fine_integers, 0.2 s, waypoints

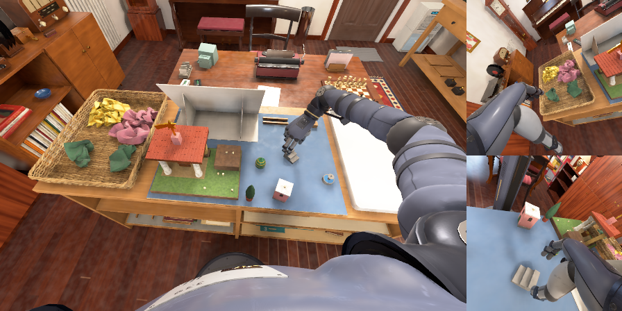R 519 -352 97, 0 1 -100, -44 90 1, 64, tips 15 7 124, 24 86 126, 6 86 126, -10 40 66, -21 39 60. L 398 463 464, 0 0 -100, -100 0 0, 96, tips 15 12 123, 21 -106 124, 4 -106 125, -13 -107 122, -28 -104 102. Base. Head -11 56. Camera 120 -14 713, 55 -11 -83, -20 -98 0
51893,-35239,9700,-7136,30583,106,6393,1486,725,12443,2358,8597,12551,647,8637,12551,-1015,4030,6626,-2134,3922,5973,39788,46296,46413,22204,-22217,4,9600,1501,1197,12309,2111,-10564,12424,397,-10618,12530,-1256,-10691,12154,-2815,-10436,10223,0,0,0,-2005,9791

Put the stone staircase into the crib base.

51910,-35754,6988,-7183,30550,2,6439,1489,696,12443,2354,8532,12551,642,8571,12556,-1020,3997,6579,-2083,3903,5923,39777,46279,46427,22201,-22217,6,9600,1501,1196,12309,2111,-10564,12424,397,-10618,12530,-1256,-10691,12154,-2815,-10436,10223,0,-3,-1,-2007,9790
